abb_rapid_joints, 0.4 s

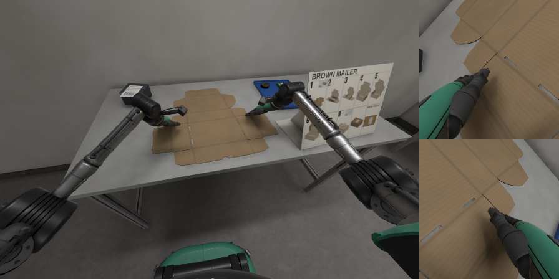R joints 51 40 -30 74 51 -77 -4, 606 -327 815, -22 -6 -97, 94 25 -23, 28, tips 56 104 75, 26 140 101, 3 152 104, -18 145 98, -39 121 88. L joints 52 23 -43 89 31 -88 35, 567 103 813, -23 2 -97, -97 7 23, 29, tips 56 -104 74, 26 -141 100, 4 -155 100, -18 -145 97, -39 -120 89. Torso joints 224. Base. Head -8 40. Camera 147 -11 1271, 65 -10 -75, -13 -99 2
T_ROB_R: MoveAbsJ [51.3,39.7,-29.7,74.0,50.6,-77.1,-4.1], vmax, fine, tool0;
T_ROB_R: g_MoveTo 27.7;
T_ROB_R: Set_thumb [55.9,103.7,74.5];
T_ROB_R: Set_index [26.2,140.4,100.8];
T_ROB_R: Set_middle [3.2,152.2,103.8];
T_ROB_R: Set_ring [-17.6,144.7,97.6];
T_ROB_R: Set_little [-39.2,120.8,88.0];
T_ROB_L: MoveAbsJ [51.5,22.8,-43.4,89.1,31.0,-87.8,34.8], vmax, fine, tool0;
T_ROB_L: g_MoveTo 28.8;
T_ROB_L: Set_thumb [55.5,-104.0,74.5];
T_ROB_L: Set_index [26.1,-140.8,100.4];
T_ROB_L: Set_middle [4.0,-154.7,100.4];
T_ROB_L: Set_ring [-17.8,-144.5,97.2];
T_ROB_L: Set_little [-39.4,-120.3,88.6];
Set_torso [223.5];
Set_base [0.0,0.0,0.0];
Set_head [-7.6,40.1];

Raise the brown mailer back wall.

T_ROB_R: MoveAbsJ [44.2,44.7,-27.3,84.8,52.3,-78.5,0.1], vmax, fine, tool0;
T_ROB_R: g_MoveTo 27.4;
T_ROB_R: Set_thumb [56.0,103.6,74.6];
T_ROB_R: Set_index [26.9,143.3,97.5];
T_ROB_R: Set_middle [5.2,154.2,100.1];
T_ROB_R: Set_ring [-17.8,144.4,98.0];
T_ROB_R: Set_little [-39.9,122.4,86.0];
T_ROB_L: MoveAbsJ [47.0,26.2,-43.0,98.4,30.7,-90.7,38.0], vmax, fine, tool0;
T_ROB_L: g_MoveTo 28.4;
T_ROB_L: Set_thumb [55.5,-104.3,74.6];
T_ROB_L: Set_index [27.2,-144.1,95.0];
T_ROB_L: Set_middle [4.2,-152.1,102.9];
T_ROB_L: Set_ring [-17.8,-144.4,97.9];
T_ROB_L: Set_little [-39.9,-122.5,86.0];
Set_base [0.0,0.2,0.0];
